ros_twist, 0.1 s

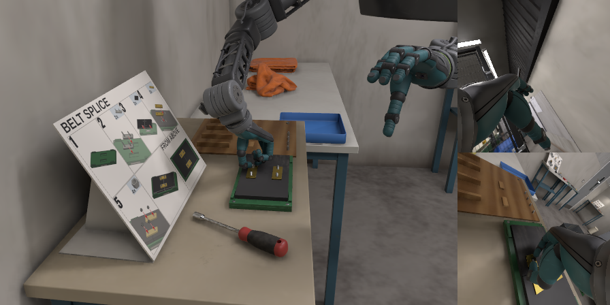R 478 -82 22, 6 6 -100, -99 -9 -6, 4, tips 17 33 106, 18 61 108, 7 43 74, -10 40 66. L 539 325 299, 79 22 -57, -55 -15 -82, 96, tips 15 12 123, 21 -106 124, 4 -106 125, -13 -107 122. Base. Camera 1045 698 479, -49 -78 -39, -84 54 -2

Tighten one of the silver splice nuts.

right_twist: {linear: {x: -0.004, y: -0.002, z: 0.001}, angular: {x: 0.01, y: 0.01, z: -0.04}}
right_gripper: {position: 0.000}
right_thumb: {thumb_x: 0.000, thumb_y: 0.000, thumb_z: 0.000}
right_index: {index_x: 0.000, index_y: 0.000, index_z: 0.000}
right_middle: {middle_x: 0.000, middle_y: 0.000, middle_z: 0.000}
right_ring: {ring_x: 0.000, ring_y: 0.000, ring_z: 0.000}
left_twist: {linear: {x: 0.000, y: 0.000, z: 0.000}, angular: {x: 0.00, y: 0.00, z: 0.00}}
left_gripper: {position: 0.096}
left_thumb: {thumb_x: 0.000, thumb_y: 0.000, thumb_z: 0.000}
left_index: {index_x: 0.000, index_y: 0.000, index_z: 0.000}
left_middle: {middle_x: 0.000, middle_y: 0.000, middle_z: 0.000}
left_ring: {ring_x: 0.000, ring_y: 0.000, ring_z: 0.000}
cmd_vel: {linear: {x: 0.000, y: 0.000}, angular: {z: 0.00}}
